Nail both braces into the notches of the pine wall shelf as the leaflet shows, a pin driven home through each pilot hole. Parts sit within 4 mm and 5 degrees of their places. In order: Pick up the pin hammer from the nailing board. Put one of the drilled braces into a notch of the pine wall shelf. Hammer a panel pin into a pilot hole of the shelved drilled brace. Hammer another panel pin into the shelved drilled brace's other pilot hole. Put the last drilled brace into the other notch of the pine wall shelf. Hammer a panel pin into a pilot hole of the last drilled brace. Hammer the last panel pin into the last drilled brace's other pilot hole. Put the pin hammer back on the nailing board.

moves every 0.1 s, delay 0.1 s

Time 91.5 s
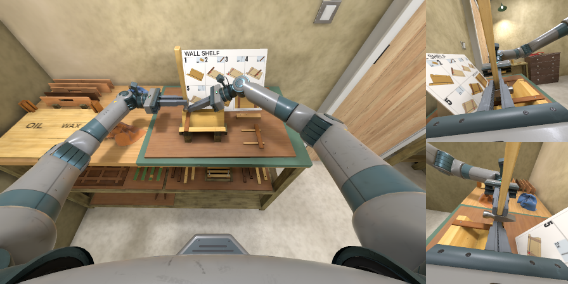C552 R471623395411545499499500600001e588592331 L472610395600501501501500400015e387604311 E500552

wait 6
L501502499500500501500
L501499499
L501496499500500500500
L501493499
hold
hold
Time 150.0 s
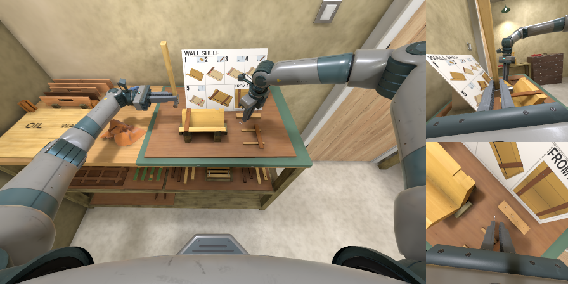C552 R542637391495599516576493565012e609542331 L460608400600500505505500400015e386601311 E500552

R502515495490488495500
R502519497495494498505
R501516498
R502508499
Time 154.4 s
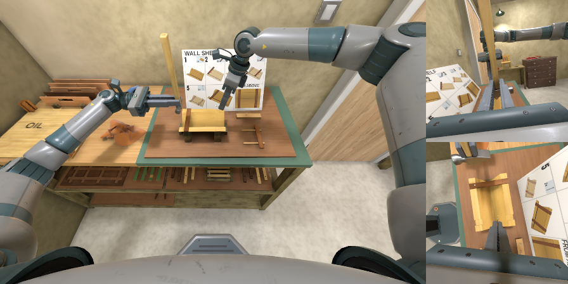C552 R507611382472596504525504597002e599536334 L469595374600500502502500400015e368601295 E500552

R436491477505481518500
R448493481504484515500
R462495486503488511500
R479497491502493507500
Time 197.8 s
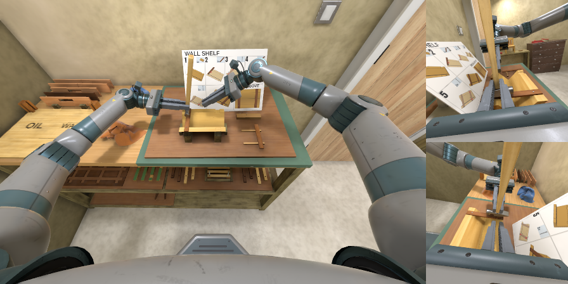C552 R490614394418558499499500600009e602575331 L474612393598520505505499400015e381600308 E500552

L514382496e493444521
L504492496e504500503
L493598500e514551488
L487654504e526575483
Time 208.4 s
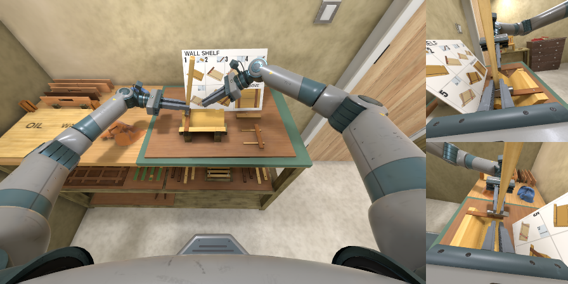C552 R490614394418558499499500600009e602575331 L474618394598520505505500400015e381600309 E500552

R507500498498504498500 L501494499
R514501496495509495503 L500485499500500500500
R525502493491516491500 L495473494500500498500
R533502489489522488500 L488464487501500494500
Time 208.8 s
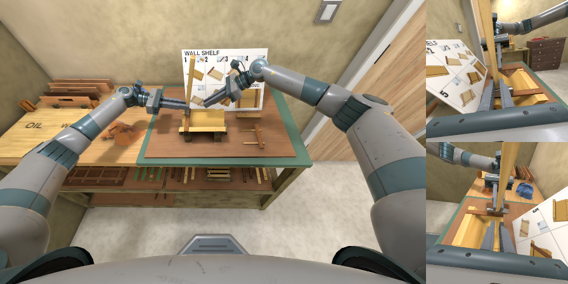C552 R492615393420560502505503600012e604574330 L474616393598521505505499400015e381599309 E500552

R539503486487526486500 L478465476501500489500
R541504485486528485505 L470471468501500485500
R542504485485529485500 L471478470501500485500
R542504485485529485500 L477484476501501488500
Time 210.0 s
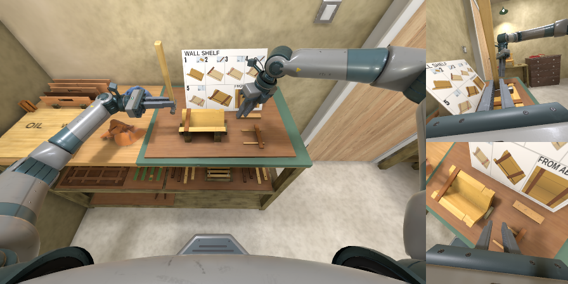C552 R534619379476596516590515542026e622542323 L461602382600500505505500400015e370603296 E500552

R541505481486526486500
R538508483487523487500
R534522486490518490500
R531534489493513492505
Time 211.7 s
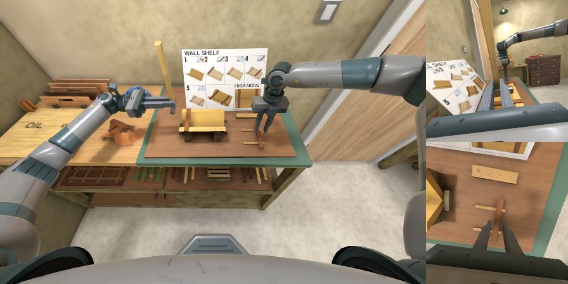C552 R556635371500600500600500502031e622543323 L461602382600500505505500400015e370603296 E500552

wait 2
R500504499500501500503
R500510499
R501517499500501500495
R501520499
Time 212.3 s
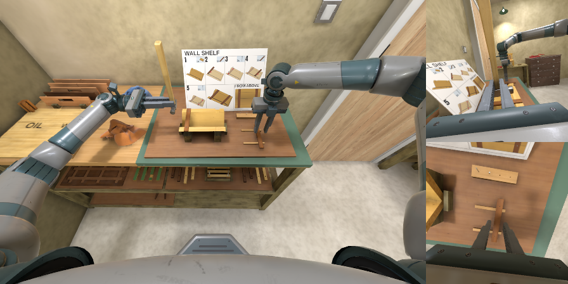C552 R556636371500600500600500501034e622544323 L461602382600500505505500400015e370603296 E500552

R500520499e495511504
R499517499e493508505
R499510499 Le501497503
hold
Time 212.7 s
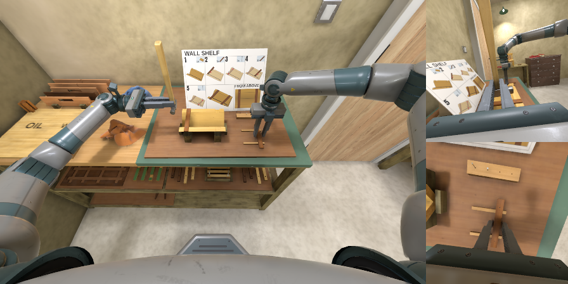C552 R556643371500600500600500501029e621547324 L461602382600500505505500400015e370603296 E500552

hold
hold
R501499499500500500471
R500499499
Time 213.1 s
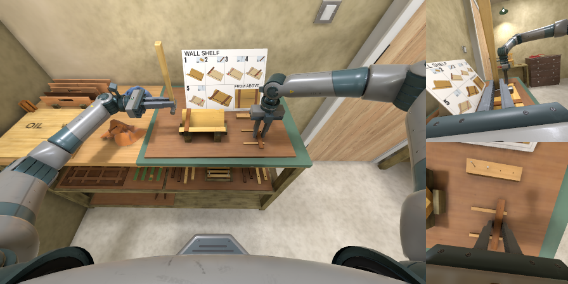C552 R556645371500600500600500501029e621547324 L461602382600500505505500400015e370602296 E500552

hold
hold
hold
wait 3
R501489498
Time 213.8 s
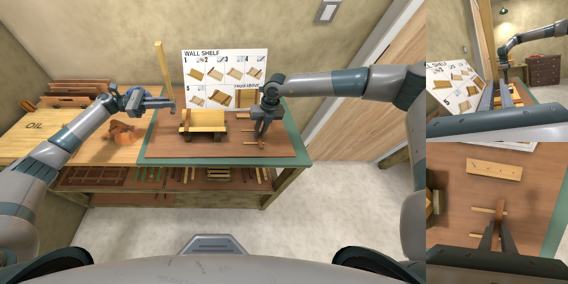C552 R556645371500600500600500501019e620547324 L461602382600500505505500400015e370602296 E500552

R501477498
R501458498
R500444499
R492437501
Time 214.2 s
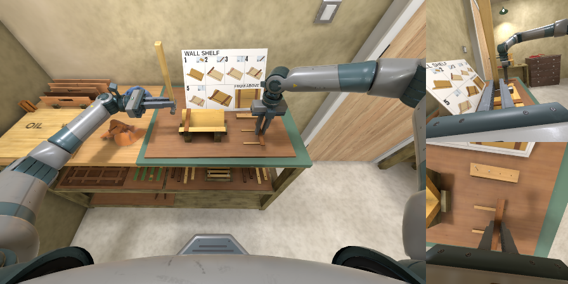C552 R556636371500600500600500501019e622544323 L461602382600500505505500400015e370602296 E500552

R480439504
R461454507
R446471511e453483525
R436488513
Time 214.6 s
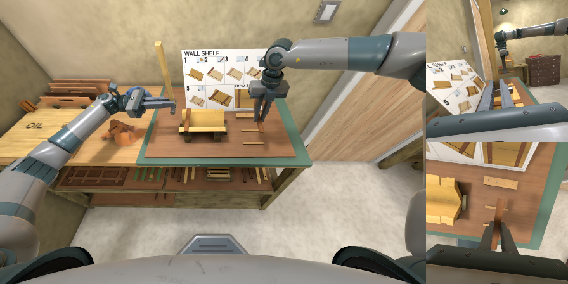C552 R548618373500600500600500501019e619535324 L461602382600500505505500400015e370602296 E500552

R433496514
R433500513
R434503513
R438508513
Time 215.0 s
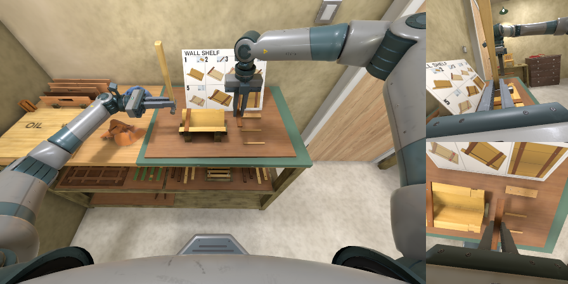C552 R525616377501600499600499501019e599532333 L461602382600500505505500400015e370602296 E500552

R445514511
R463520508
R480523503
R494518500
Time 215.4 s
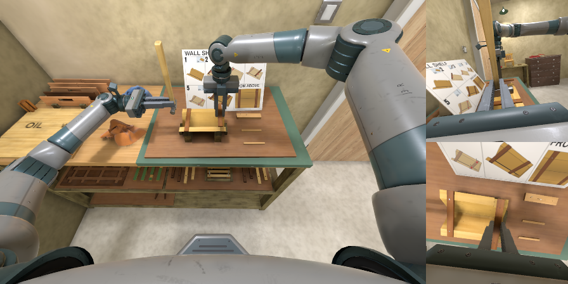C552 R508621381501600499600499501019e581536339 L461602382600500505505500400015e370602296 E500552

hold
hold
hold
hold
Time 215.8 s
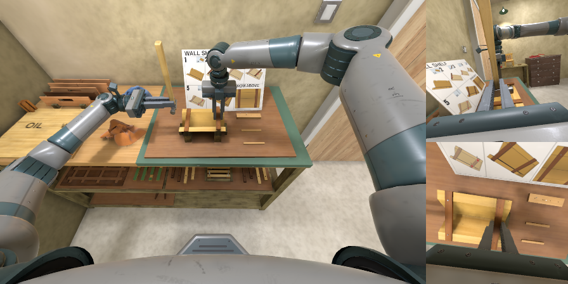C552 R507625382500600500600500501019e579539340 L461602381600500505505500400015e370602296 E500552

R500500499500500503500
R500502499500500507500
R500504499500500509500
R499504499500500509500
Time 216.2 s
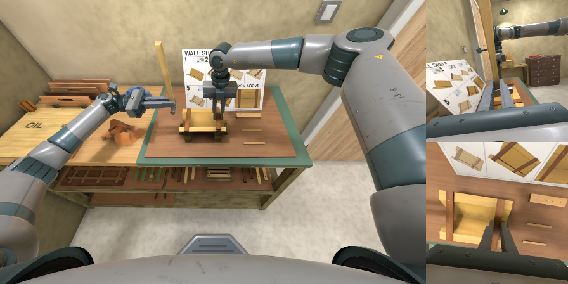C552 R507625382496600500600504501019e581540340 L461602382600500505505500400015e370602296 E500552

R500504499
R499504499
R501503499
hold
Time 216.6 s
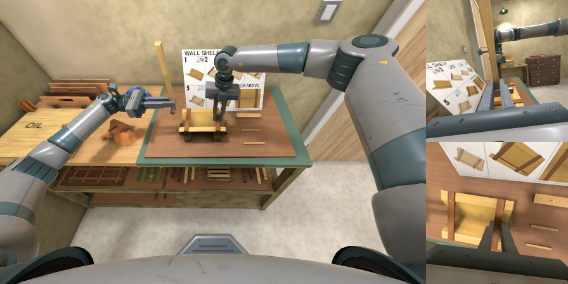C552 R506627382490600499600510501019e585543339 L461602382600500505505500400015e370602296 E500552

R503501499
hold
R503501499500500499500
R502501499500500498500
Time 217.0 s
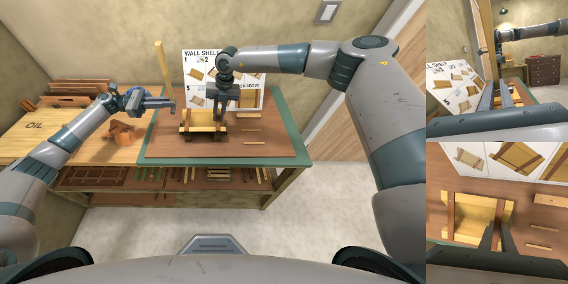C552 R506627382490599499599510501019e586543339 L461602382600500505505500400015e370602296 E500552

R502502499500500496500
R501502499500500495500
R501502499500500494500
R501503499500500494500
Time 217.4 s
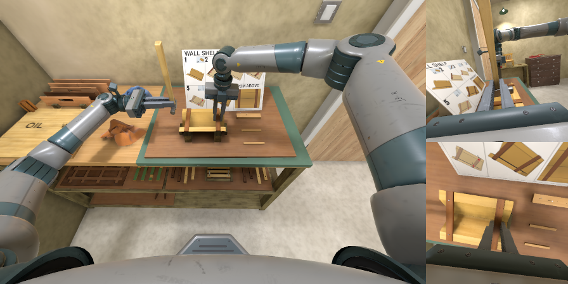C552 R506627382494600500600506501019e584542340 L461602382600500505505500400015e370602296 E500552

R501503499500500495500
R501504499500500496500
hold
hold
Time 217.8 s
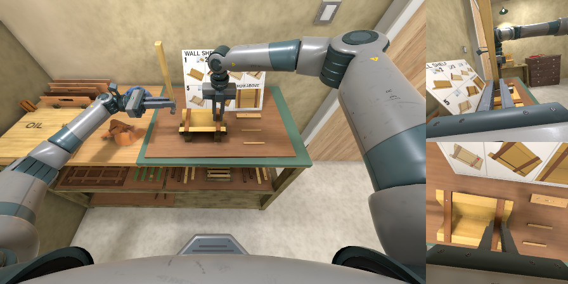C552 R506627382499600500600501502019e580541341 L461602382600500505505500400015e370602297 E500552

hold
R500504499500501501500
R500503499500501502500
R501502499500501505500
R501501499500501507500
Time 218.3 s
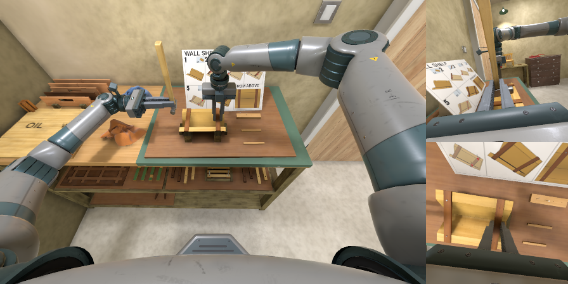C552 R506627382499600500600501501019e580541341 L461602382600500505505500400015e370602297 E500552

R501500499500501507500
R501499499500500506500
hold
R501498498500500502500
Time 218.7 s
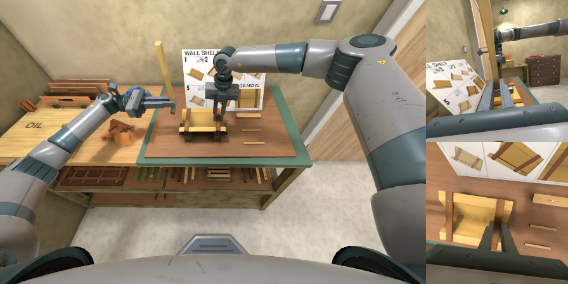C552 R506628382492600500600508501019e584543339 L461602382600500505505500400015e370602296 E500552

R502499498
hold
R503500499500500499500
R502500499500500498500
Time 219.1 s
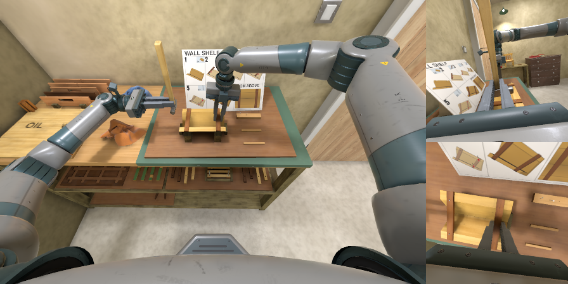C552 R507627382490599499599510501019e586543339 L461602382600500505505500400015e370602296 E500552

R502500499500500496500e489496502
R502501499500500495500
R501501499500500494500
R501502499500500494500
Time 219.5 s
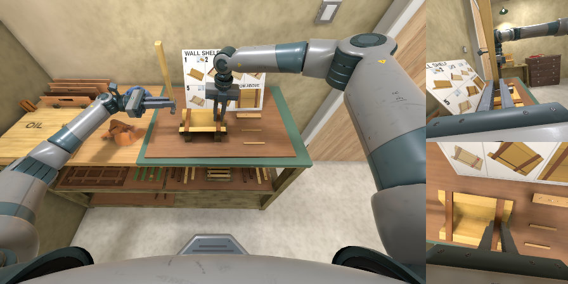C552 R507628382493600499600507501019e584542340 L461602382600500505505500400015e370602296 E500552

R501502499500500495500
R501502499500500497500
R501502499500500498500
hold
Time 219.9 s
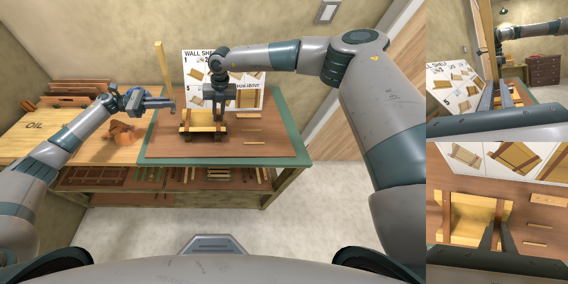C552 R507628382500600500600500501019e579541340 L461602382600500505505500400015e370602296 E500552

hold
R501501499500500500515 L501498499
R501500499
R501499499
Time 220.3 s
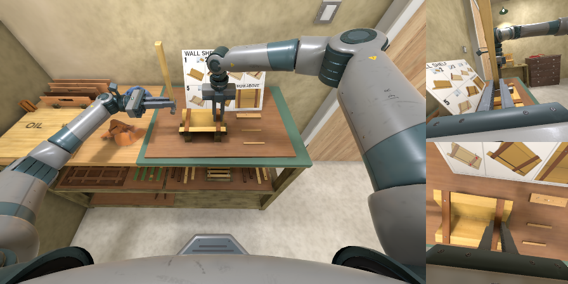C552 R507628382501600500600499501024e579541341 L461602382600500505505500400015e370602296 E500552

R500495499
R500486498
R503477499501500500497
R515470505506500501500
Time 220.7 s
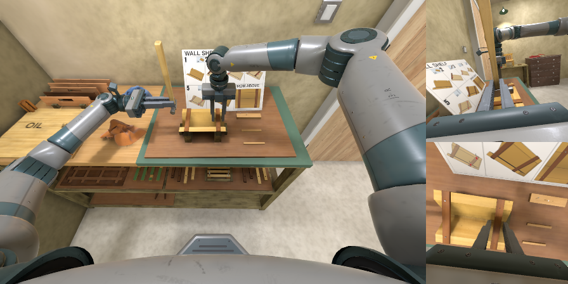C552 R507627382501600499600499501034e579540340 L461602381600500505505500400015e370602296 E500552

R531471512511500501495
R547484519518500501500
R557500522521500500496
R561512523523500500500
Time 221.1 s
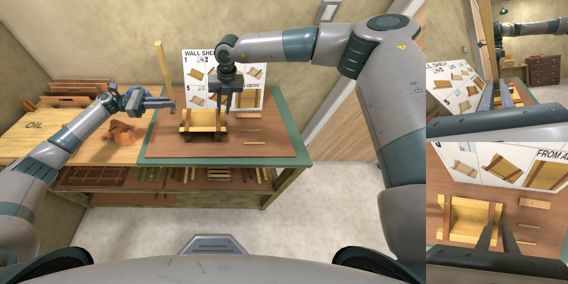C552 R515618385500599510600500501026e588533337 L461602381600500505505500400015e370602296 E500552

R561517524524500500497e554508480
R557520525523500501500e550514480
R552523524521500501500e542518482
R537528522515500501500e525523490
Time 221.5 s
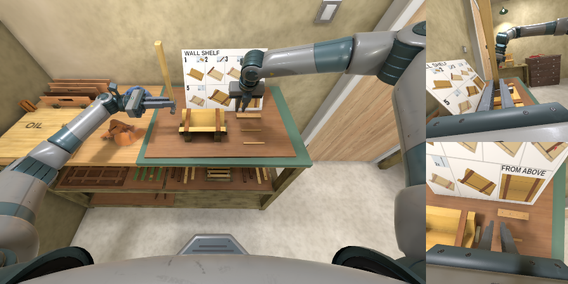C552 R535623394500593537600500501019e607535331 L461602382600500505505500400015e370602296 E500552

R523531519509500500500e511526497 L502498498
R510531515e499525503 L509499496
R504527511e496521504 L519499493
R501517506501500500500e493514505 L535500488
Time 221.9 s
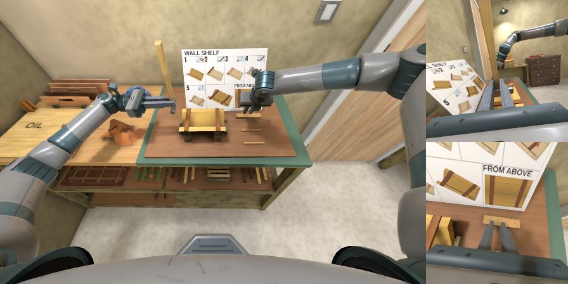C552 R545634401499587549600500501019e614542328 L462602381600500505505500400015e370602296 E500552

L548500483
L556500481
L558502482
L554506487
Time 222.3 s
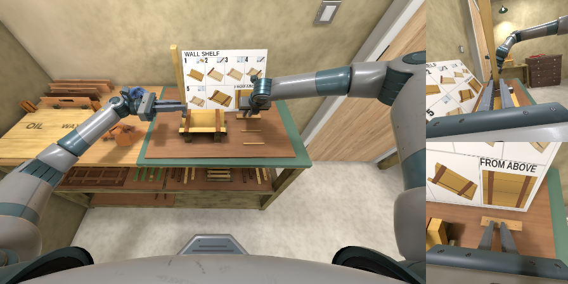C552 R545639403499587550600500501019e613547329 L476603377600500505505500400015e372605296 E500552

L546511491
L536514495
L527513497
L516508499
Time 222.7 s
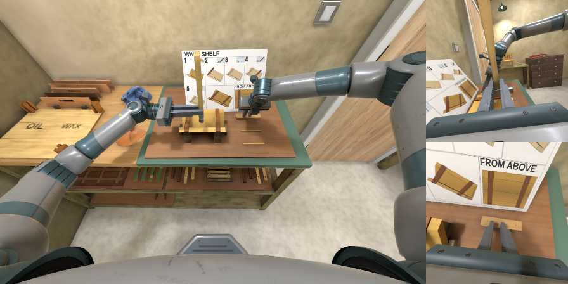C552 R545639403499587550600500501019e613547329 L492607374600500505505500400015e379610298 E500552

hold
hold
hold
R501500500500500502497
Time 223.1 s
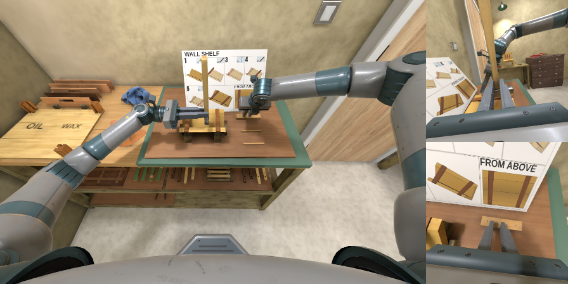C552 R545639403499587550600500501019e613547329 L496609374600500505505500400015e381612299 E500552

R501501501500500505493 L500498498
R502502501500500507500
R501503501500500509500
R501504501
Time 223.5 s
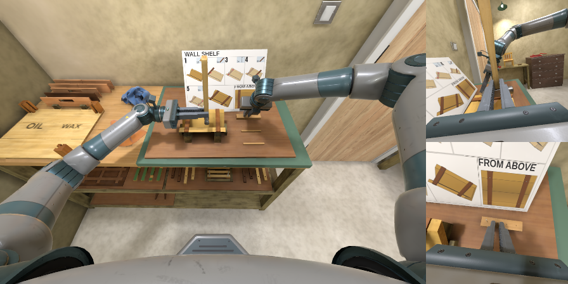C552 R545640404496587550600505501012e615548328 L496609374600500505505500400015e381612299 E500552

R500504501500500504500
R499502500501499502500
R499500500501499501503
R500499499
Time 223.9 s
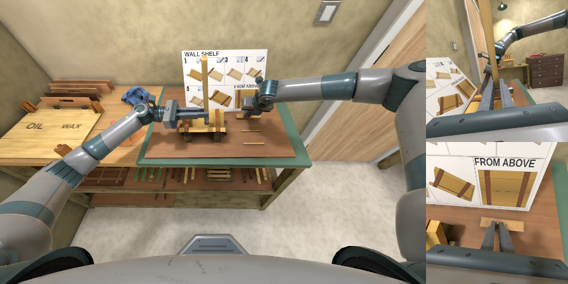C552 R545641404490586550599511501012e617550326 L496609374600500505505500400015e381612299 E500552

R501499499500500500495
hold
hold
hold
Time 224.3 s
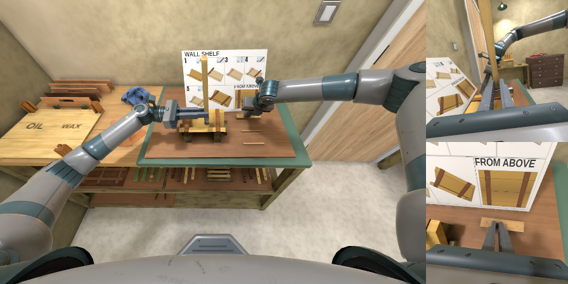C552 R545641404490586550599511501009e617550326 L496609374600500505505500400015e381612299 E500552

hold
hold
R500499499500500500497
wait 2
R500499499500500500497
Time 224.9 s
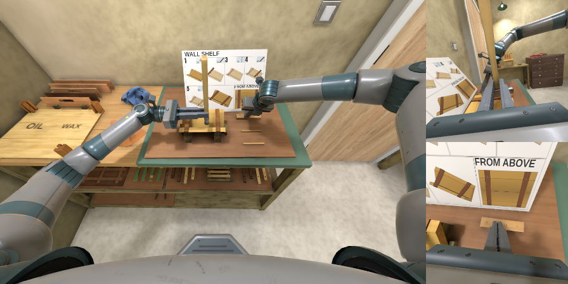C552 R545641404490586550599511501003e617550326 L496609374600500505505500400015e381612299 E500552

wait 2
R500499498500500500504
hold
R500497498
R500494498
R500490498
R501487497
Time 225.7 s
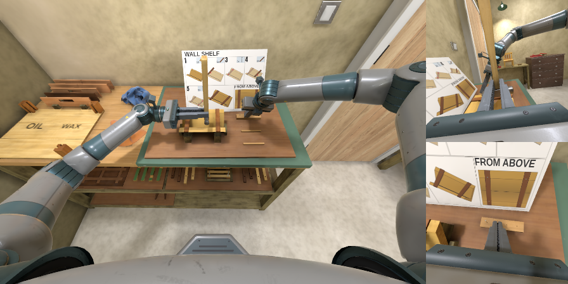C552 R545641404490586550599511501002e617550326 L496609373600500505505500400015e381612299 E500552

R501489498
hold
hold
hold
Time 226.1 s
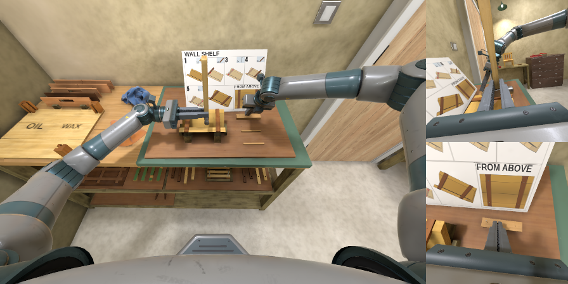C552 R545638404490586550599511501002e618548326 L496609374600500505505500400015e381612299 E500552

R500491492
R499485485500498500500e505489496
R495482480500490498500
R490487478498480496500
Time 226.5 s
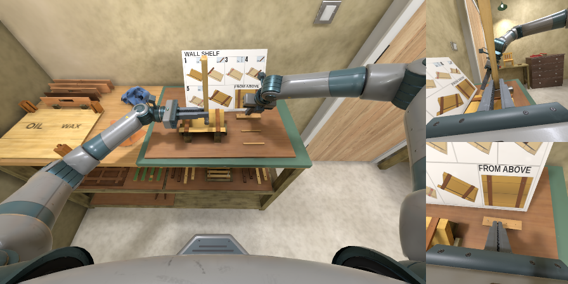C552 R545634401489586550599511503002e619546325 L496609373600500505505500400015e381612299 E500552

R486492480497472494500
R483497483497468493500
R483500485497466493500e492489504
R483501486497466493500
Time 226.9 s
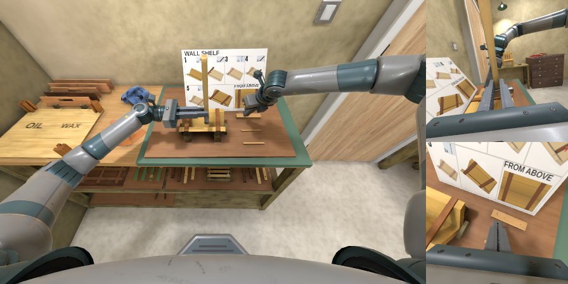C552 R540632395481588542594504533002e621541324 L496608374600500505505500400015e381612300 E500552

R484501486497466493500
R484501486496466493500
R485501486497466493500
R485500486497466493500
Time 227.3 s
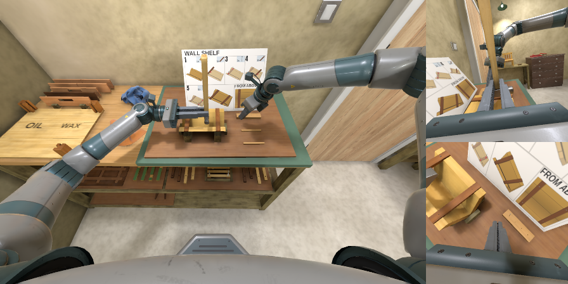C552 R535632391474592530574499568002e618538325 L496608374600500505505500400015e381611300 E500552

R486501485497466493500
R486501485497466493500
R486502485497466493500
R487502485497467493500
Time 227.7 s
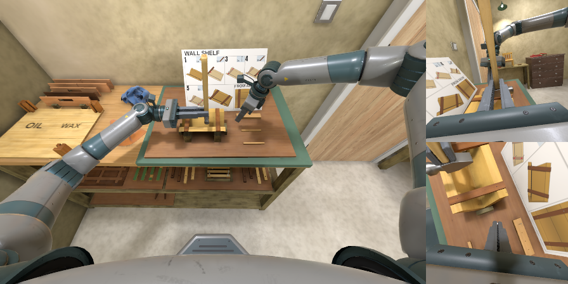C552 R530633386473595515541497591002e614539328 L496608374600500505505500400015e381611300 E500552

R488501486497468493500e476505513
R488503487497472493500e476504512
R488509491498480495500e476506512
R487516494499488497500
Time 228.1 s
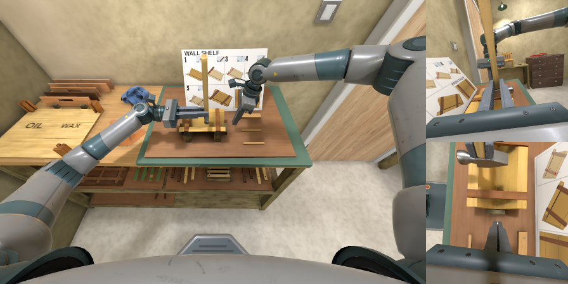C552 R526634382477597503506499600002e607541331 L496608374600500505505500400015e381611299 E500552

R489519497
R491517498
R495510499
hold
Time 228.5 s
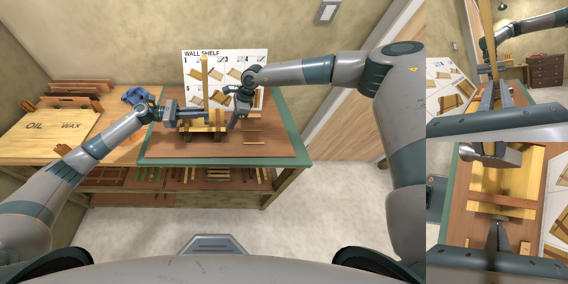C552 R522641381479598500499500600002e602544334 L496609374600500505505500400015e381612299 E500552

R500500499
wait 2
R500501499
R499502500
R499503500500499499500
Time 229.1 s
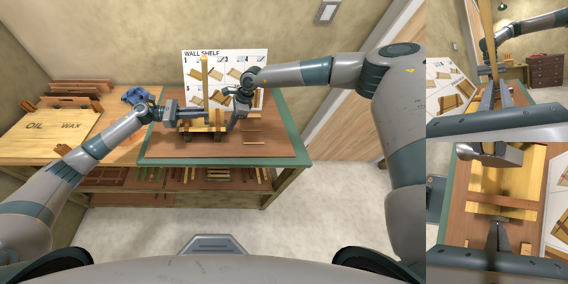C552 R522641381479598500499499600002e601545334 L496609374600500505505500400015e381612299 E500552

R500503499
hold
R500502498500500500515
R500502498500500500506
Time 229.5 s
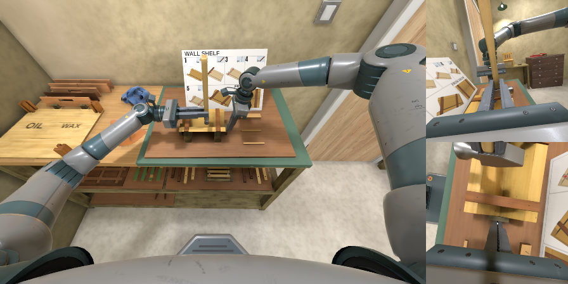C552 R521642381479598500498499600002e600546335 L496609374600500505505500400015e381612300 E500552

R500502499
hold
hold
hold
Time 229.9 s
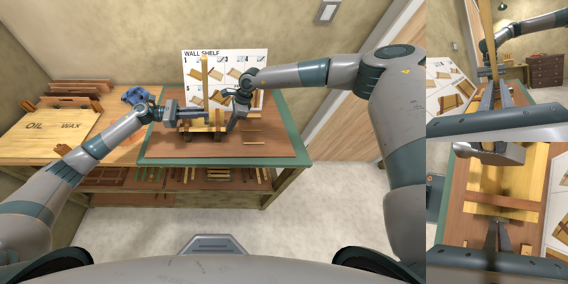C552 R521643381479598500498499600006e600546335 L496609373600500505505500400015e381612299 E500552

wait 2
R500500498500500504500
R500500498500500508500
R501501498499501513500
R501501499499500515500
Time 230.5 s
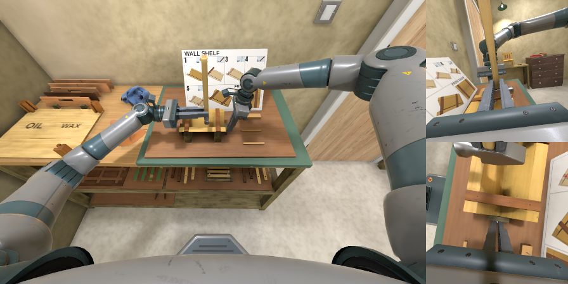C552 R521643381476597500498499600006e602547334 L496609374600500505505500400015e381612299 E500552

R501502499499501515500
R500501499500500513500
hold
R500499499
